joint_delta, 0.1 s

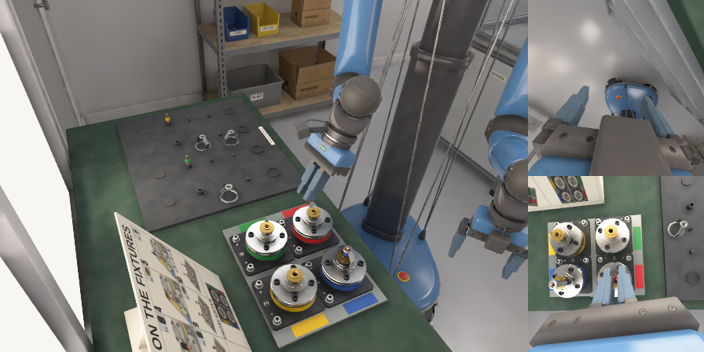R joints -19 17 107 -20 -106 -140, 564 -121 135, 37 -21 -90, -49 -87 1, 12. L joints 4 9 105 0 -114 -4, 477 241 46, 0 0 -100, 0 -100 0, 94. Torso joints 725. Base. Camera 1133 81 704, -66 -36 -66, -49 87 2

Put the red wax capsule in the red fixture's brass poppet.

R484503490501502514488 L500500500500500500500
